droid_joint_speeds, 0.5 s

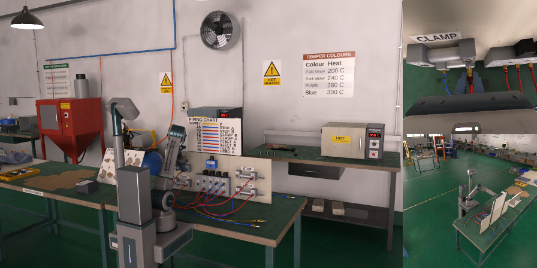R joints 2 27 38 98 -47 43 60, 619 219 1003, 49 -1 -87, -1 -100 1, 14. Torso joints 455. Base. Camera -1316 -1062 1625, 85 50 -16, 50 -87 -3

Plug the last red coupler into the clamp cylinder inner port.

[-0.01, 0.04, -0.01, -0.06, 0.00, 0.02, -0.03, 1.00, 0.000, 0.000, 0.000, 0.000]
